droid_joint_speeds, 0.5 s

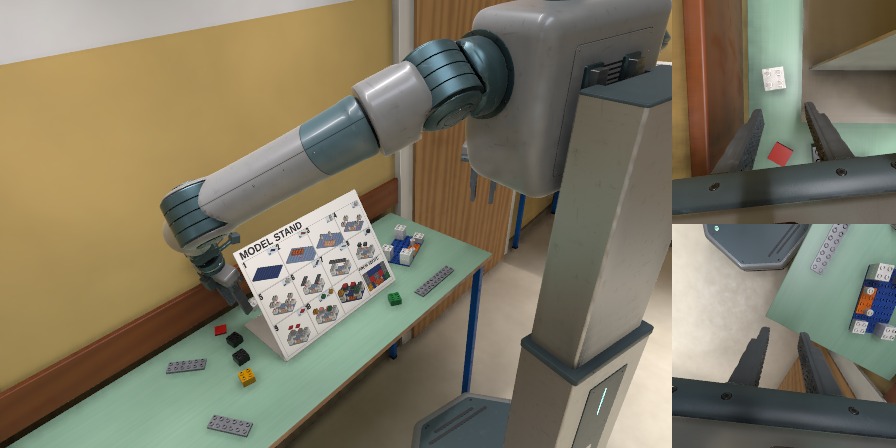R joints 48 48 -81 137 54 -94 141, 362 -199 209, 0 0 -100, 83 56 0, 39. L joints 41 63 -77 72 -83 47 -69, 519 532 53, 10 -25 -96, -92 -39 1, 56. Torso joints 915. Base. Camera -449 701 853, 76 -39 -52, -49 -87 -8

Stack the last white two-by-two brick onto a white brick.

[0.00, 0.00, 0.00, 0.00, 0.00, 0.00, 0.00, 0.70, 0.04, -0.09, -0.03, 0.06, -0.14, -0.01, 0.21, 0.56, 0.000, 0.000, 0.000, 0.000]
